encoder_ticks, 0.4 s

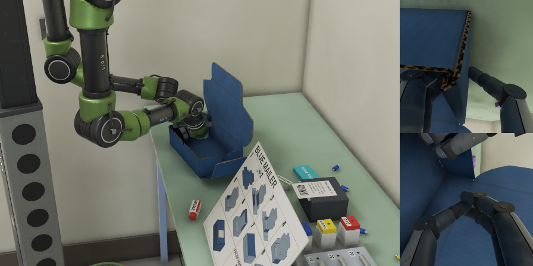R joints -22 -9 95 5 -59 -36, 501 19 106, 60 69 -41, 10 44 89, 0, tips 0 -1 142, 12 0 145, -12 0 145. L joints -29 -6 88 -43 -81 -50, 467 109 29, 40 -9 -91, 10 99 -6, 6, tips 0 9 142, 12 -15 144, -12 -13 145. Torso joints 758. Base. Camera -297 -1551 1043, 39 79 -48, 90 -44 0
1800,1945,3126,2111,1382,1633,0,0,-1,142,12,0,145,-12,0,145,1719,1981,3045,1560,1123,1474,6,0,9,142,12,-15,144,-12,-13,145,758,0,0,2048

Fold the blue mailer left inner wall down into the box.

1774,2087,3003,2186,1352,1270,0,0,17,131,12,-16,135,-12,-17,135,1719,1983,3041,1562,1126,1476,0,0,-6,136,12,-6,140,-12,12,132,758,0,0,2048
